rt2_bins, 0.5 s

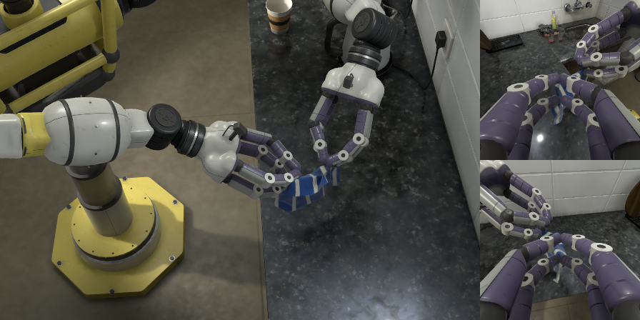R 786 298 1110, 60 63 -49, 73 -69 1, 0, tips 30 -7 235, 29 12 236, -29 12 235, -29 -12 236. L 814 417 1108, 38 -74 -56, -89 -45 -1, 0, tips 29 8 235, 29 -11 235, -29 -12 235, -29 14 235. Camera 1476 -252 2420, -50 30 -81, 60 80 -7

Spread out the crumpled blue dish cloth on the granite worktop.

0 146 123 88 128 128 131 255 128 128 128 128 128 128 128 128 128 128 128 128 146 123 88 130 128 124 255 128 128 128 128 128 128 128 128 128 128 128 128
